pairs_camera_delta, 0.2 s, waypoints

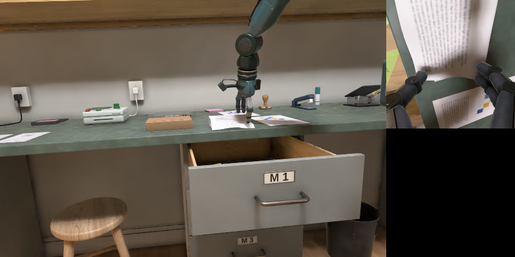R 172 -48 810, 4 88 47, -10 -46 88, 63, tips 0 -38 122, 10 39 123, -10 39 123. Camera 336, -5 -98 -18

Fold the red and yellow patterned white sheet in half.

position x=+1 y=+7 z=+3 rotation rx=+2.8 ry=-0.1 rz=-0.1 grip=+1 thumb thumb_x=+0 thumb_y=+0 thumb_z=+1 index index_x=+0 index_y=+0 index_z=+0 middle middle_x=+0 middle_y=+0 middle_z=+0
